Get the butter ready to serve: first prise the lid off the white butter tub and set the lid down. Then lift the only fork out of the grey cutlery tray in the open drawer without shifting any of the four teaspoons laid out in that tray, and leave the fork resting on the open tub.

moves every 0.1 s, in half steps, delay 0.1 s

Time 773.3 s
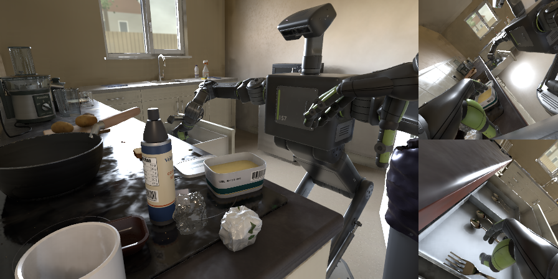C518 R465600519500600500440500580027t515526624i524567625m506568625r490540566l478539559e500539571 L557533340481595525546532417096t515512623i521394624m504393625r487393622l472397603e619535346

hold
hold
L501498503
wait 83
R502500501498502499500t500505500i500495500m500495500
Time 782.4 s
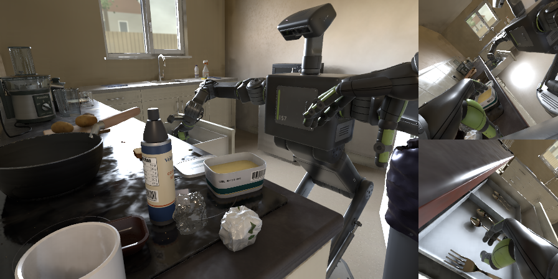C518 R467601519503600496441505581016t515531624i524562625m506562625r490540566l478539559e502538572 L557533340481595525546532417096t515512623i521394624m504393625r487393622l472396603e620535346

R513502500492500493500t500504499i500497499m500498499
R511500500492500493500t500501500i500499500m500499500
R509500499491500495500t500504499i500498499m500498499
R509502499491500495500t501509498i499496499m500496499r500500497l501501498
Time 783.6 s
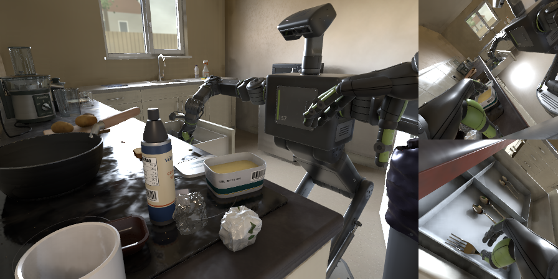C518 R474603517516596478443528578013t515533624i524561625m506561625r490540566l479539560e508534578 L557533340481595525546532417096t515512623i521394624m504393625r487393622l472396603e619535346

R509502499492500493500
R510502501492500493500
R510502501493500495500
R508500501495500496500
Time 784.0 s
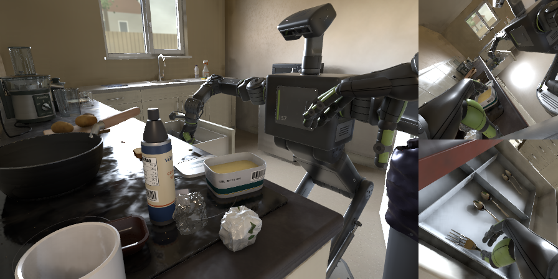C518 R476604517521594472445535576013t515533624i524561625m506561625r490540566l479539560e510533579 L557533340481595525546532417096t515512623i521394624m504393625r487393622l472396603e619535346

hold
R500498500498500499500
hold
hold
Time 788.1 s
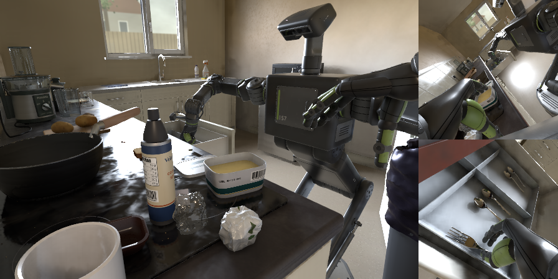C518 R476605517522593471445536575013t515533624i524561625m506561625r490540566l479539560e511532579 L557533340481595525546532417096t515512623i521394624m504393625r487393622l472396603e619535346

hold
hold
R500500500
R501502498
hold
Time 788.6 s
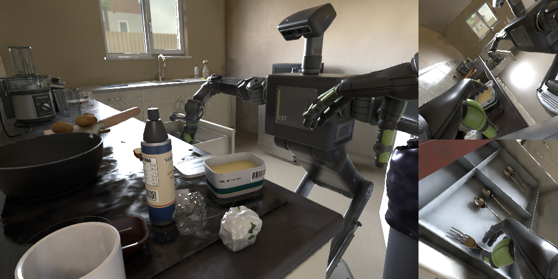C518 R476605517522593471445536575013t515533624i524561625m506561625r490540566l479539560e510533579 L557533340481595525546532417096t515512623i521394624m504393625r487393622l472396603e619535346

R502500501
R501500503
R502502501
hold
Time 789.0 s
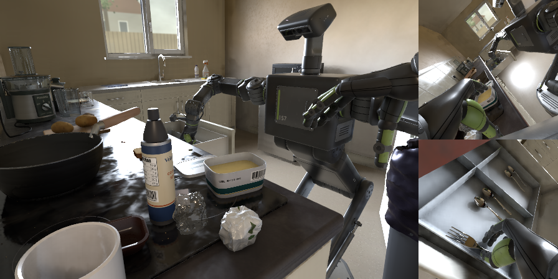C518 R476606517522593471445536575013t515533624i524561625m506561625r490540566l479539560e510533579 L557533340481595525546532417096t515512623i521394624m504393625r487393622l472396603e619535346

R500500500
R499500502
hold
R500500500
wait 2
R502498501
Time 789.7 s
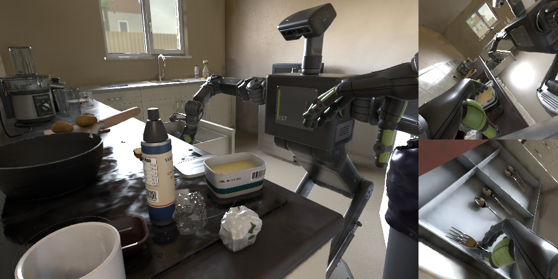C518 R476606517522593471445536575013t515532625i524560625m506561625r490540566l479539560e510533579 L557533340481595525546532417096t515512623i521394624m504393625r487393622l472396603e619535346

Ri500502501
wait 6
Ri500502500
hold
R502498501505500504500
R503498499508500507500
R503498497510500508500
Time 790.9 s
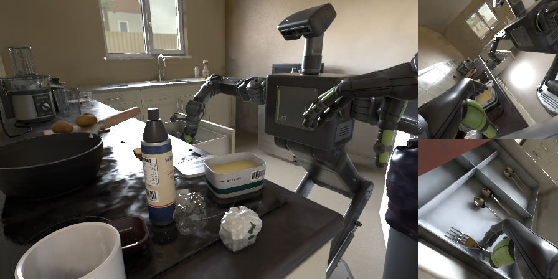C518 R476606517519595474444532576014t515532625i524562625m506561625r490540566l479539560e509533578 L557533340481595525546532417096t515512623i521394624m504393625r487393622l472396603e619535346

R501496498510500508500i500499500
R500498500507500505500
hold
hold
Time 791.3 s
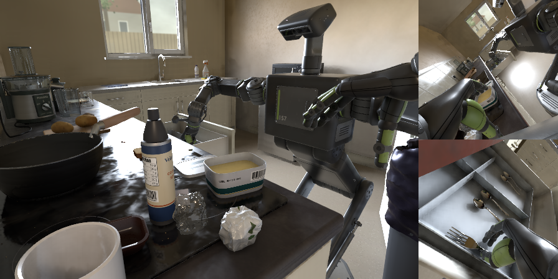C518 R476606517516596479443527578013t515532625i524561625m506561625r490540566l479539560e508535577 L557533340481595525546532417096t515512623i521394624m504393625r487393622l472396603e619535346

R502500501
R502502501
hold
R500498500
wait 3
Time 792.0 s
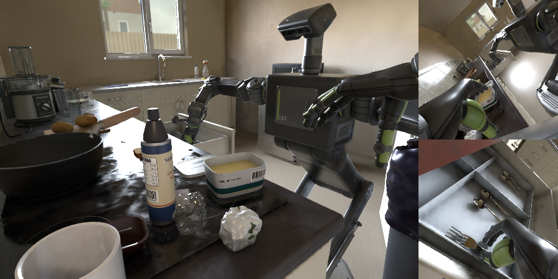C518 R476606517516596479443527578013t515532625i524561625m506561625r490540566l479539560e508535577 L557533340481595525546532417096t515512623i521394624m504393625r487393622l472396603e619535346

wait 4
R499498504
R495498507
Rt500501499
R498500506
R498500506
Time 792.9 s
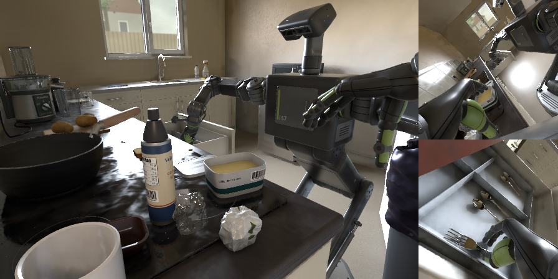C518 R476606518516596479443527578013t515533624i524561625m506561625r490540566l479539560e508534577 L557533340481595525546532417096t515512623i521394624m504393625r487393622l472396603e619535346

R496498505t500500501
R496498505
R495498507
R495498507
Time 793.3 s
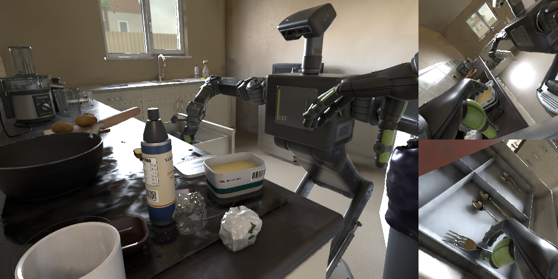C518 R475606519516596479443527578014t515532625i524561625m506561625r490540566l479539560e509534578 L557533340481595525546532417096t515512623i521394624m504393625r487393622l472396603e619535346

R495498507t500501499
R497500508
R498500506
R496500505
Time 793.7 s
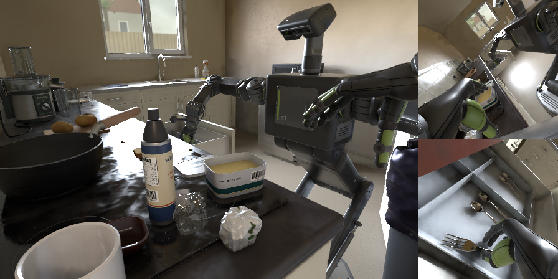C518 R474606520516596479443527578013t515533624i524561625m506561625r490540566l479539560e510533578 L557533340481595525546532417096t515512623i521394624m504393625r487393622l472396603e619535346

R496498505
hold
hold
hold
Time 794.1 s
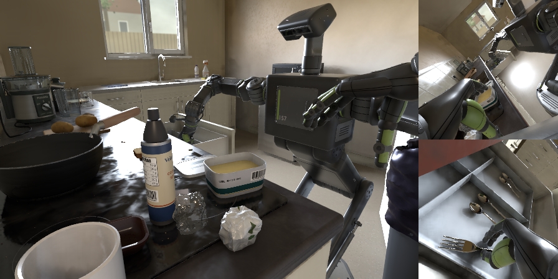C518 R473606521516596479443527578013t515533624i524561625m506561625r490540566l479539560e510533579 L557533340481595525546532417096t515512623i521394624m504393625r487393622l472396603e619535346

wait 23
R502498501501500503500
R502498501503496503500
R503500499503492503500
R504500495504490506500
R502498494506488506500
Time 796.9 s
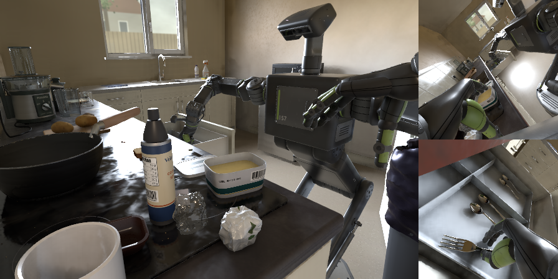C518 R473606521515597481440524576013t515533624i524561625m506561625r490540566l479539560e510533578 L557533340481595525546532417096t515512623i521394624m504393625r487393622l472396603e619535346

R504498495508486507500
R504500495509484510500
R504500495509484510500
R504498495507484509500
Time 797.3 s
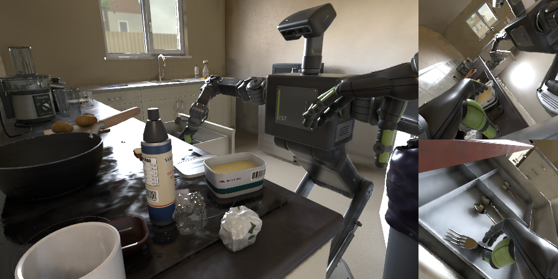C518 R474607520510599489430515570013t515533624i524561625m506561625r490540566l479539560e508534577 L557533340481595525546532417096t515512623i521394624m504393625r487393622l472396603e619535346

R504498495507484509500
R506500496508486507500
R503500497506488506500
R501498496504490506500
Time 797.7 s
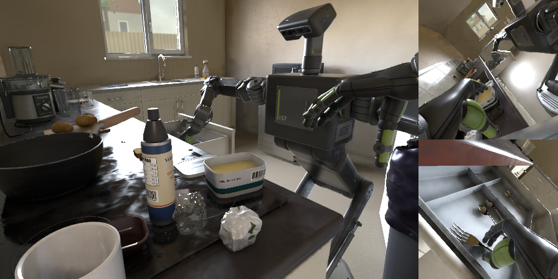C518 R474607519505600496422507562013t515533624i524561625m506561625r490540566l479539560e507535577 L557533340481595525546532417096t515512623i521394624m504393625r487393622l472396603e619535346

hold
hold
hold
hold
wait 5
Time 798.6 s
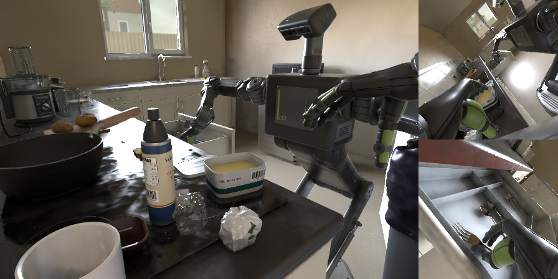C518 R474607518504600497420505560013t515533624i524561625m506561625r490540566l479539560e507535577 L557533340481595525546532417096t515512623i521394624m504393625r487393622l472396603e619535346

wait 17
Rt500504500i500495500m500496500
hold
Ri500495500m500495500
Rt500504500i500495500m500495500
Rt500499500i500495500m500495500
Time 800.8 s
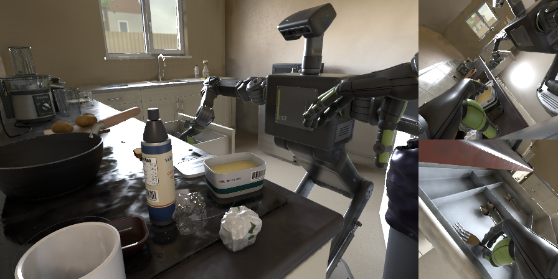C518 R474607518504600497420505560005t515536624i524556626m506556626r490540566l479539560e507535577 L557533340481595525546532417096t515512623i521394624m504393625r487393622l472396603e619535346

Rt500501499i500499499m500499499
Rt501507497i499497498m500498498r500500499l500500499
Rt501514496i499496498m500497498r500500497l501500497
Rt501515496i498494498m499495498
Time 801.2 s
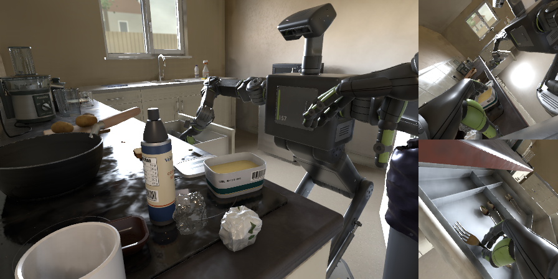C518 R474607518504600497420505560002t515537624i524554625m507555625r490540565l479539559e507535577 L557533340481595525546532417096t515512623i521394624m504393625r487393622l472396603e619535346

Rt501513496r500500497l501501497
Ri498493497m499494497r500500497l501500497
Rl500500498
Rr500500497l500500498
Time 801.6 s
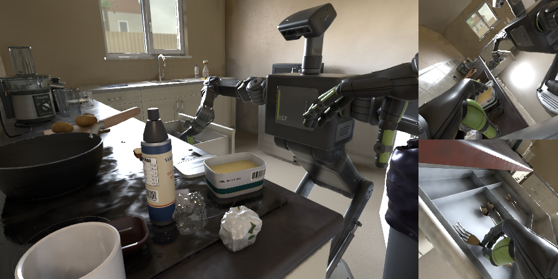C518 R474606518503600497420505560001t515539624i523554625m506554625r490540561l479539555e507535577 L557534340481595525546532417096t515512623i521394624m504393625r487393622l472396603e619535346

Rt501509497i499494498m500495498r500500497l500500498
Rt501504499i500496499m500498499r500501498l500501498
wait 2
Rr500501501l500500501
hold
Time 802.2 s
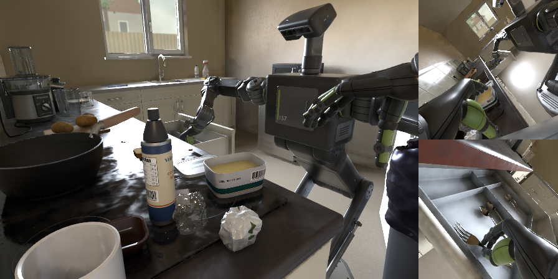C518 R474606518503600497420504560002t515538624i524554626m506554625r490541560l478540554e507535577 L557533340481595525546532417096t515512623i521394624m504393625r487393622l472396603e619535346

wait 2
Rt500503499i499498499m500499500
Rt500501500i500499500m500499500
Rt500498500i500502500m500502500
Rt500498500i500502500m500502500
hold
Ri500501500m500501500
hold
R501500503
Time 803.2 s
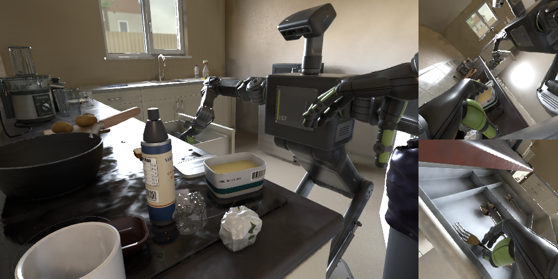C518 R474607518504600497420505560007t515535624i524557626m506557625r490541560l478540554e507535577 L557533340481595525546532417096t515512623i521394624m504393625r487393622l472396603e619535346

R501502503
R500502500
R500502500
hold
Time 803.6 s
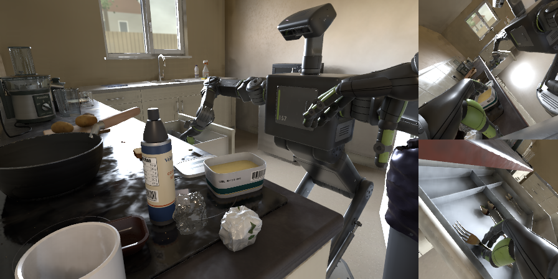C518 R474607519503600497420504560007t515535624i524557625m506557625r490541560l478540554e507535577 L557533340481595525546532417096t515512623i521394624m504393625r487393622l472396603e619535346

Rt500505500i500495500m500496500r500499506l500499506
hold
Rt500501500i500494500m500496500
Rt501505498i499498499m500499499
Rt501511496i498497498m500497498r500500498l501500498
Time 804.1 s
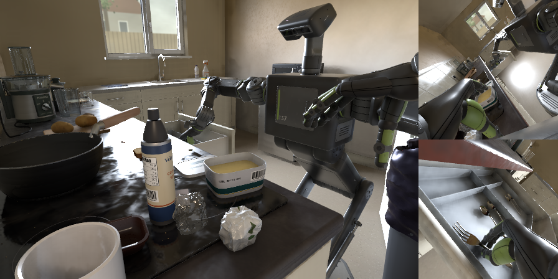C518 R474607519503600497420504560004t515535625i524553626m506554625r490540565l478539560e507535577 L557533340481595525546532417096t515512623i521394624m504393625r487393622l472396603e619535346

Rt502517494i498495497m500496497r500500497
Rt502515495i498494497m500495497l501501497
Ri499492497m500494497r500500497l501500497
Rm499493497
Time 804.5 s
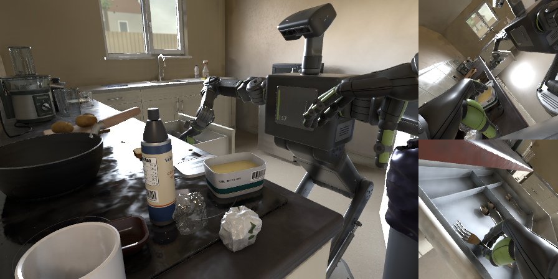C518 R474607519503600497420504560002t515538624i524554626m507555625r491540562l479540556e507535577 L557534340481595525546532417096t515512623i521394624m504393625r487393622l472396603e619535346

Rr499500497l500500498
hold
Rr500500497l500500498
hold
Rt501514495r500501498l500501498
hold
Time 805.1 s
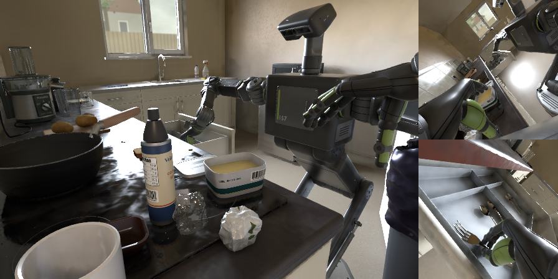C518 R474607519503600497420504560002t515538624i524554625m506555625r490541558l479540553e507535577 L557533340481595525546532417096t515512623i521394624m504393625r487393622l472396603e619535346

hold
Rr500501499l500501499
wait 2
R501496498r499501499
R500492500
R500486500
R499484502
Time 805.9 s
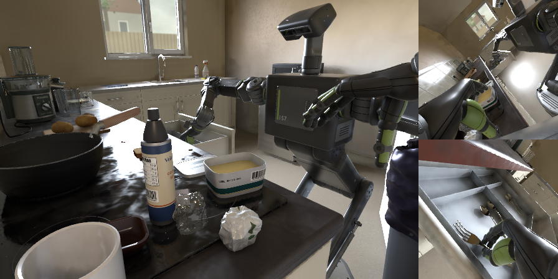C518 R474606519504600497420505560002t515538624i524554625m506555625r490542556l478542551e507535577 L557534340481595525546532417096t515512623i521394624m504393625r487393622l472396603e619535346

R499482502
R499478502
R500478500
R502480501
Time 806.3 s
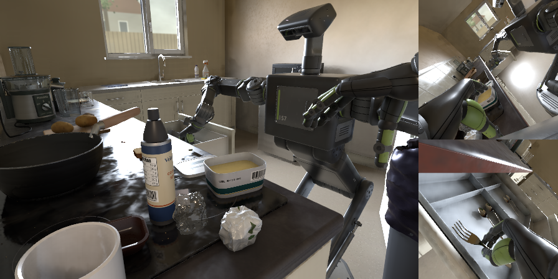C518 R474602519503600497420504560002t515538624i524554625m506555625r489542556l478542551e508534578 L557533340481595525546532417096t515512623i521394624m504393625r487393622l472396603e619535346

R501480503
R499482502
R499482502
R499484502
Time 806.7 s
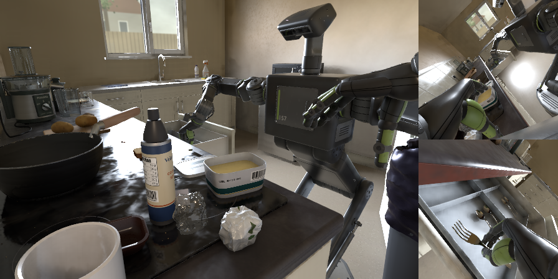C518 R474599519504600497420505560002t515538624i524554625m506555625r489542556l478542551e509533578 L557533340481595525546532417096t515512623i521394624m504393625r487393622l472396603e619535346

R499486502
R500490500
R500494500
hold
